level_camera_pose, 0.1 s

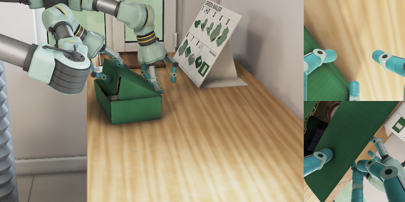R -111 420 1468, 68 68 29, 62 -74 27, 30, tips 0 -46 148, 9 8 147, -5 10 147. L 31 493 1513, 29 95 10, 91 -31 29, 63, tips 0 40 146, 34 -20 146, -35 -20 147. Base. Camera 1355, 0 34 94, 100 0 0
R472605617568568529562426527030t500500500i500500500m500500500 L508623628529595510591469529063t500500500i500500500m500500500 B500500500

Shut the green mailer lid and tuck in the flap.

R473605617568567529561426527028t500501498i497500499m501499499 L508624628529595509590469530065i500496500
